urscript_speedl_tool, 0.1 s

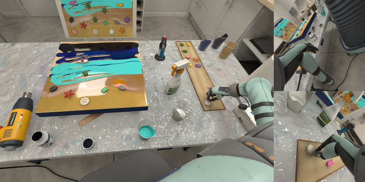R 415 587 358, 0 100 0, -81 0 59, 0, tips 13 34 105, 14 45 105, 5 37 61. L -564 510 -91, 6 100 -5, -66 0 -75, 81, tips 13 16 100, 18 -95 101, 3 -95 102. Base. Head -25 50. Camera 612, 4 83 56, 100 -5 0

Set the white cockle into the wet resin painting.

speedl(in_tool([0.007, -0.003, -0.016, 0.00, 0.00, 0.00]), a=5) # right
rq_move(184) # right
set_thumb([0.000, -0.042, -0.001]) # right
set_index([-0.003, 0.038, -0.002]) # right
set_middle([0.000, 0.000, 0.000]) # right
speedl(in_tool([0.000, 0.000, 0.000, 0.00, 0.00, 0.00]), a=5) # left
rq_move(0) # left
set_thumb([0.000, 0.000, 0.000]) # left
set_index([0.000, 0.000, 0.000]) # left
set_middle([0.000, 0.000, 0.000]) # left
set_base([0.000, 0.000, 0.00])
set_head([0.00, 0.00])
